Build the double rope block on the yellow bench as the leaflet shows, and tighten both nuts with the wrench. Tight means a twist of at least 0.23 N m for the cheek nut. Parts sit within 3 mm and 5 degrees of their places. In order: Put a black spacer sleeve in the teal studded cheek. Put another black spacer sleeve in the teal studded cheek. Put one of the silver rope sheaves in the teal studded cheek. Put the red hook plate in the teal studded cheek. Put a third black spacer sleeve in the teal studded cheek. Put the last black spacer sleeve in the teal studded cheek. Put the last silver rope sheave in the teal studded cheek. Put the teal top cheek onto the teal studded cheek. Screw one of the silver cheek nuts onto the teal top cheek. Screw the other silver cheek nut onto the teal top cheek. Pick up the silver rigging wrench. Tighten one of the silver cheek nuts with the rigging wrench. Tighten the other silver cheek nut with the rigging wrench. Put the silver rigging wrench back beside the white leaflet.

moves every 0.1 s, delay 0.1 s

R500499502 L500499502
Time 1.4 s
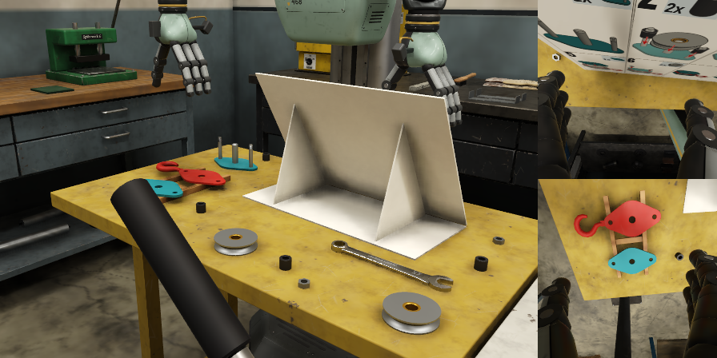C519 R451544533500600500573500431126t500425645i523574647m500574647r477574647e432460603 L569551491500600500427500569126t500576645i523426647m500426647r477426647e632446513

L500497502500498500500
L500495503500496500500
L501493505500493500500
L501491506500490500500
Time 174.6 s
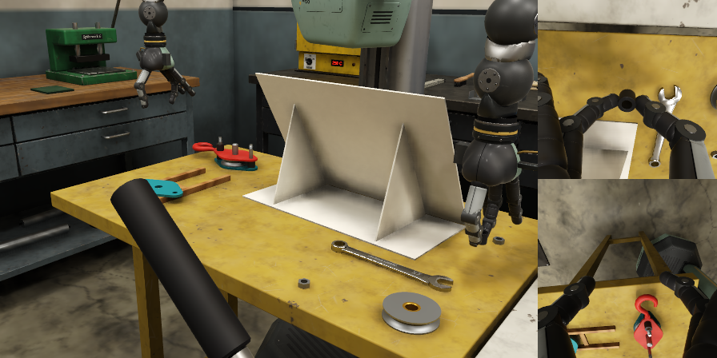C519 R423567614500600500568500573072t500454645i523603629m500544647r477602629e438467680 L581585432500600500431499427015t500517645i523410639m500484647r477413640e631483478

L473495468
L472496468
L470496470
L467496474
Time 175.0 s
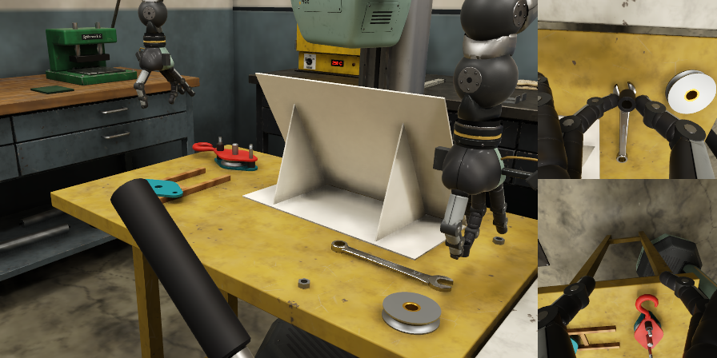C519 R423567614500600500568500573072t500454645i523603629m500544647r477602629e438467680 L568583417500600500432500427015t500517645i523410639m500484647r477413640e617483467

L463496486
L460495500
L463495515
L466496525
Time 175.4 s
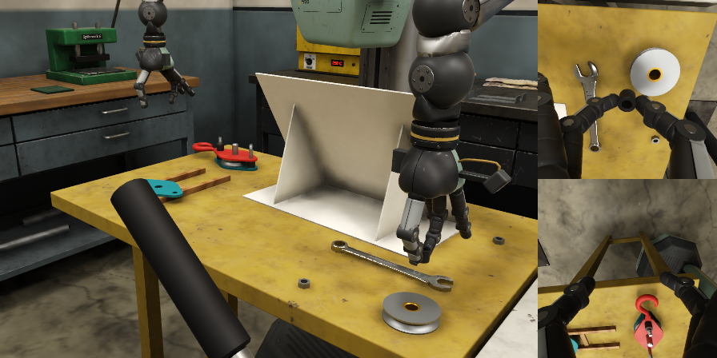C519 R423567614500600500568500573072t500454645i523603629m500544647r477602629e438467680 L551582412500600500432500427015t500517645i523410639m500484647r477413640e602483459

L468496530
L468496532
L468496532
L467496532
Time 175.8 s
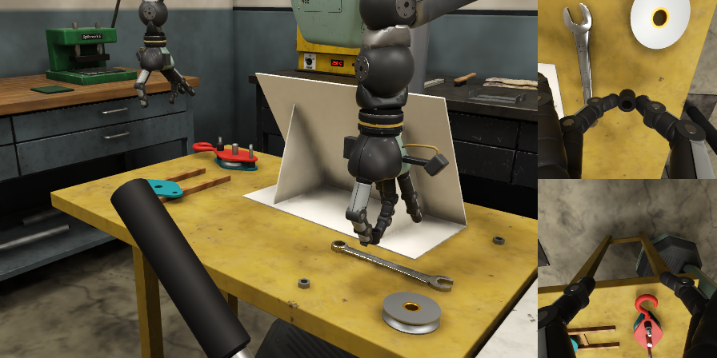C519 R423567614499600500568500573072t500454645i523603629m500544647r477602629e438467680 L537580425500600499432499427015t500517645i523410639m500484647r477413640e598483458

Re500500498 L469496531e480497495
L469495531
L470494531
L471496533
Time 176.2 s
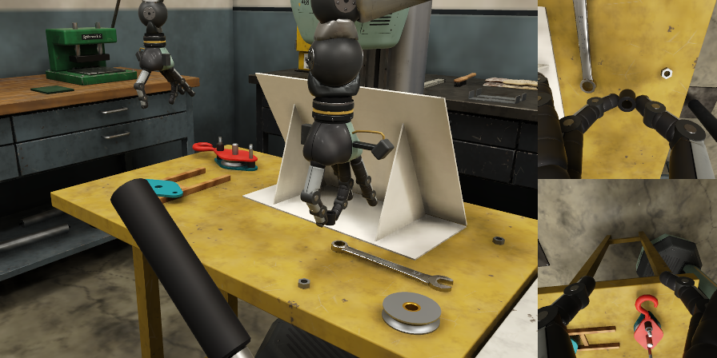C519 R423567614500600500568500573072t500454645i523603629m500544647r477602629e438467680 L522579438500600499432499427015t500517645i523410639m500484647r477413640e590483456

L470496533
L470497532
L469497532
L467496532t500496499m500509497r500501500
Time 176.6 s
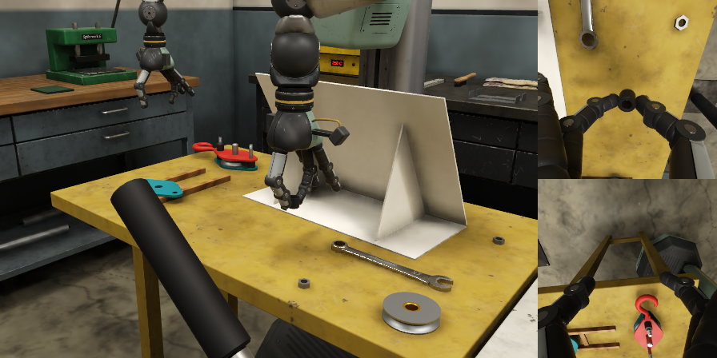C519 R423567614500600500568500573072t500454645i523603629m500544647r477602629e438467680 L509578453500600499432500427015t500517645i523410639m500484647r477413640e579483454

Re499500498 L468496531e462492500
L468496531
Re499500497 L469496531e460488504
L471497531
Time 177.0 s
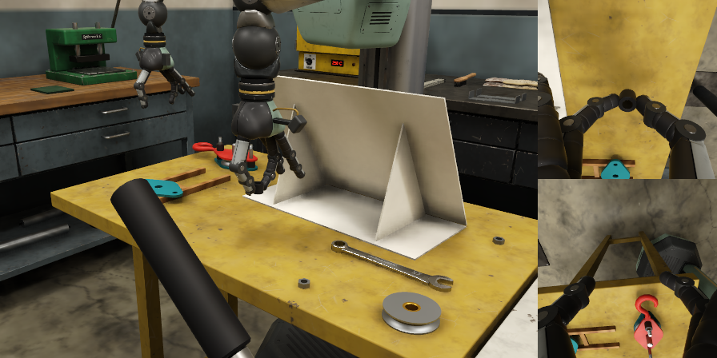C519 R423567614500600500568500573072t500454645i523603629m500544647r477602629e438467680 L494577466500600499432500427015t500517645i523410639m500484647r477414641e564480454

L471496531e461489508
L470497532e458488511
L470496531
L470496531
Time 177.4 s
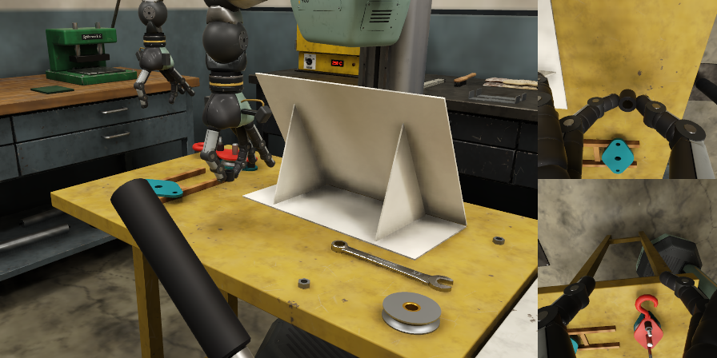C519 R423567614500600500568500573072t500454645i523603629m500544647r477602629e438466680 L480575480500600499432500427015t500517645i523410639m500484647r477414640e547475458

L469496531e461498517
L469496530e460490521
L469496530
L469495530
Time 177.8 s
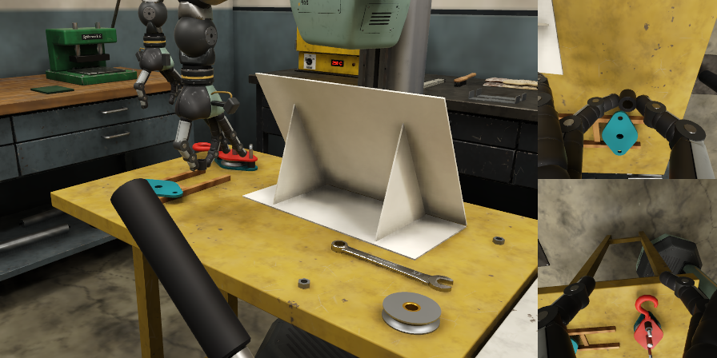C519 R423567614500600500568500573072t500454645i523603629m500544647r477602629e438467680 L466574493500600499432500427015t500517645i523410639m500484647r477414640e530473465

L470497530
L470497530e465499528
L472496532
L476494535
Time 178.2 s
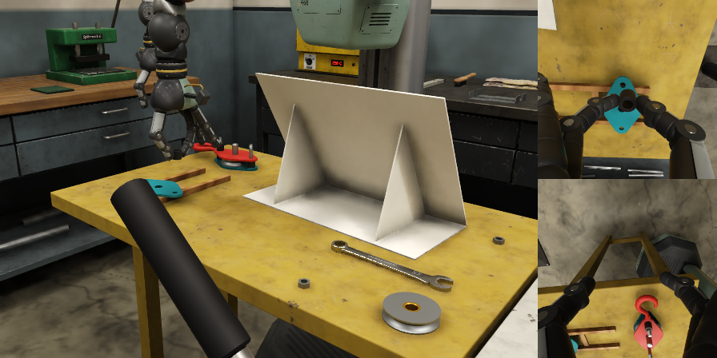C519 R423567614500600500568500573072t500454645i523603629m500544647r477602629e438467680 L452573507500600499432500427015t500517645i523410639m500484647r477414640e515472475

L488496539e476493526
L502497540
L515498539
L526500535
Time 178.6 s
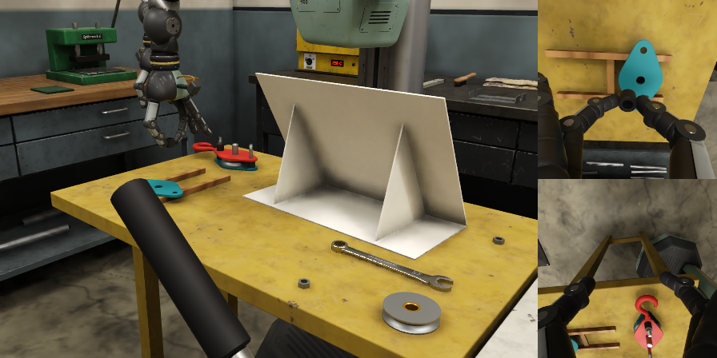C519 R423567614500600500568500573072t500454645i523603629m500544647r477602629e438466680 L448572524500600499432499427015t500517645i523410639m500484647r477414640e505470486

L530499533e498499503
L531499532
L531499532
L532500532e494492510
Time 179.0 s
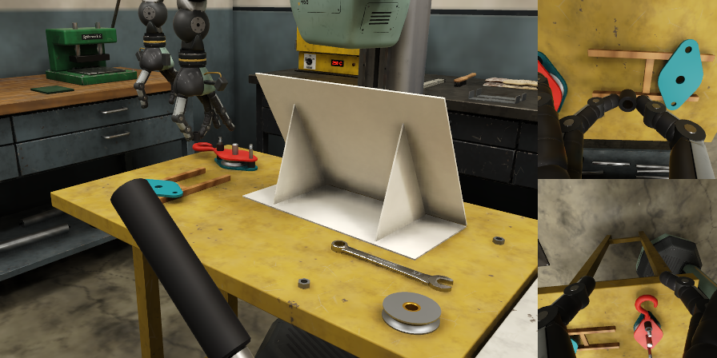C519 R423567614500600500568500573072t500454645i523603629m500544647r477602629e438467680 L461572539500600499432499427015t500517645i523410639m500484647r477414640e504470487

L532500531
L531499530e491497513
L532500530
L532501530
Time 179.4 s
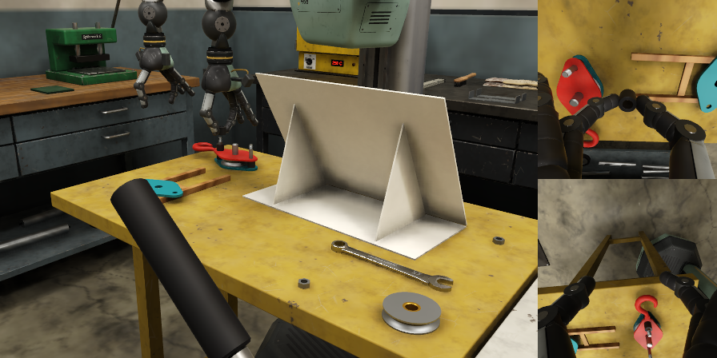C519 R423567614500600500568500573072t500454645i523603629m500544647r477602629e438466680 L474572553500600499432499427015t500517645i523410639m500484647r477414640e501468492

L529501527
L525501524
L521504520
L515506514
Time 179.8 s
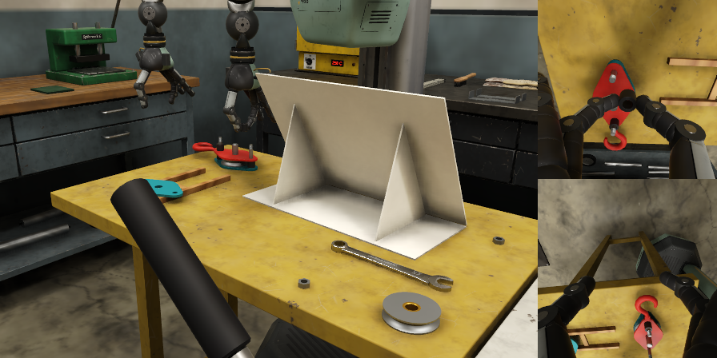C519 R423567614500600500568500573072t500454645i523603629m500544647r477602629e438466680 L486573565500600499432499427015t500517645i523410639m500484647r477414640e496470498

L508508507
L504509502
L502506499
L501502499
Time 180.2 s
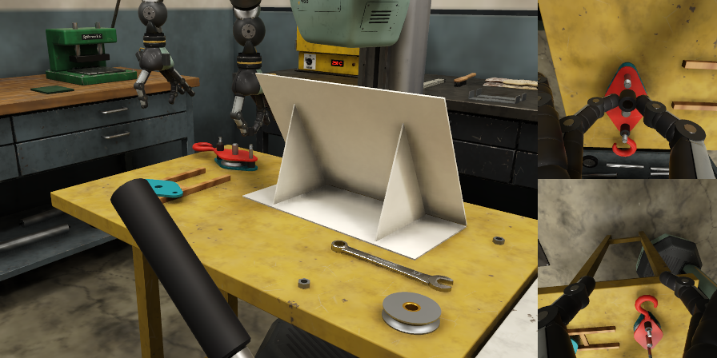C519 R423567614500600500568500573072t500454645i523603629m500544647r477602629e438466680 L489577568500600499432499427015t500517645i523410639m500484647r477414640e494473502

hold
hold
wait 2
L502499499
L502500498
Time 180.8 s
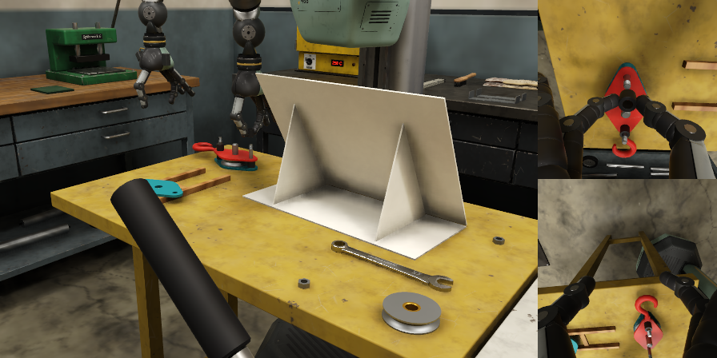C519 R423567614500600500568500573072t500454645i523603629m500544647r477602629e438466680 L489577568500600499432500427015t500517645i523410639m500484647r477414640e494474502

L502500498
hold
hold
L501500500
L501502500e500499502
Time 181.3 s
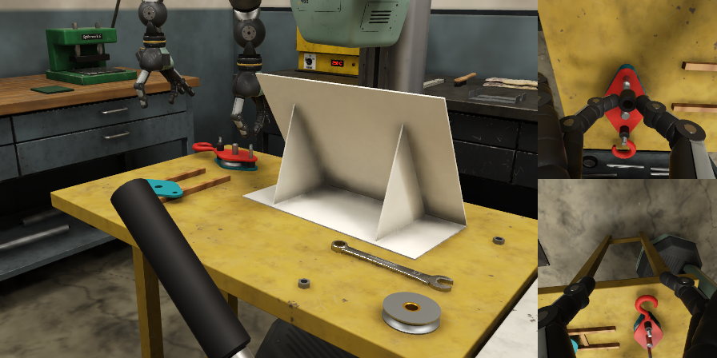C519 R423567614500600500568500573072t500454645i523603629m500544647r477602629e438466680 L489577567500600499432500427015t500517645i523410639m500484647r477414640e494474501

L502504500
L502504500
L502505500
L502506500
